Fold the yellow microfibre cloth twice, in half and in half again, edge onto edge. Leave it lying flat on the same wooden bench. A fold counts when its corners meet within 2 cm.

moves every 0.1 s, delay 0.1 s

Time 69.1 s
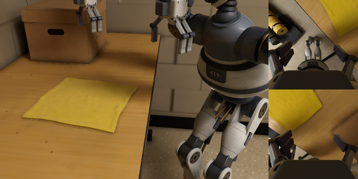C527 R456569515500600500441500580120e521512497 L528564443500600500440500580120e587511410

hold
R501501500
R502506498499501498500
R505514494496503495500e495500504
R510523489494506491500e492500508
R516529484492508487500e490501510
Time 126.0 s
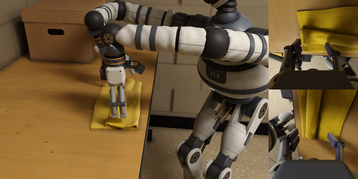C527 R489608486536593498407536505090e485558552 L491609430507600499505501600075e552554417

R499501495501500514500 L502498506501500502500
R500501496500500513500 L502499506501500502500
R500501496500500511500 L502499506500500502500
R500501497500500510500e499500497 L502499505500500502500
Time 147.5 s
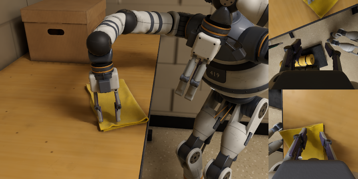C527 R481613424507600497401507491041e493556491 L538577401477597512547500588075e611542374

R500494500500511500500
R500494500500512500500
R500494500500513500500
R500495500500515500500e499498501
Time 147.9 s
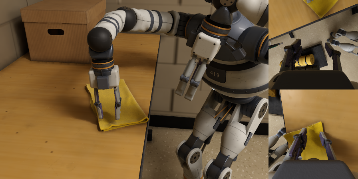C527 R482611424507600496401507508041e493554492 L538576401477597512547500588075e611542374

R501495499500515500500
R501496500500516500500
R500497500500517500500
R500497500501517500500
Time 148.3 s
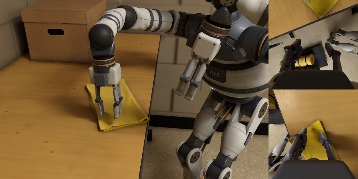C527 R482609424505600494405507531041e493553493 L538577401477597512547500588075e612541374

R501497501501517500500
R502498501501518500500e499499501
R503499501502518500500
R504499502502518500500
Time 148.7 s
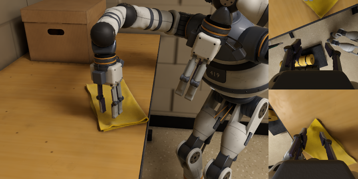C527 R483609424504600495417506555041e493552493 L538577401477597512547500588075e611542374

R505497502502518501500
R505499502502517501500
R506499502501517500500
R507499502501516500500
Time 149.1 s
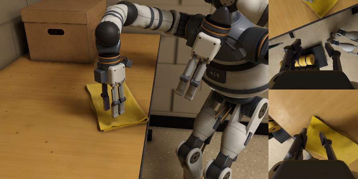C527 R485608425502600497434504575041e493549494 L538576401477597512547500588075e611542374

R507500503502516500500e500499501
R507500502502515500500
R507500502501514500500
R507500502501512501500
